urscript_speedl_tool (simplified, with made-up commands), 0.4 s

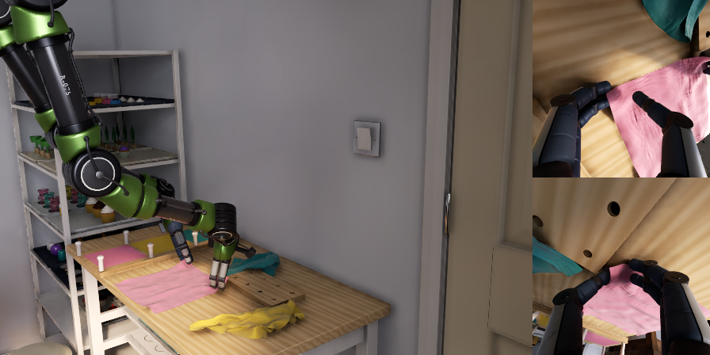R -140 580 1353, -16 97 20, -21 17 -96, 22, tips 0 -20 145, 12 19 147, -12 19 146. L -257 578 1519, 35 91 -23, 22 -32 -92, 29, tips 0 25 145, 12 -23 147, -12 -21 146. Base. Camera 1383, -1 21 98, 100 3 0

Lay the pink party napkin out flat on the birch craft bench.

right: speedl(in_tool([0.011, 0.007, -0.020, 0.00, 0.00, 0.00]), a=5)
right: rq_move(210)
right: set_thumb([0.000, 0.000, 0.000])
right: set_index([0.000, 0.000, 0.000])
right: set_middle([0.000, 0.000, 0.000])
left: speedl(in_tool([0.003, -0.016, -0.015, 0.00, 0.00, 0.00]), a=5)
left: rq_move(178)
left: set_thumb([0.000, 0.000, 0.000])
left: set_index([0.000, 0.000, 0.000])
left: set_middle([0.000, -0.007, 0.001])
set_base([0.000, 0.000, 0.000])
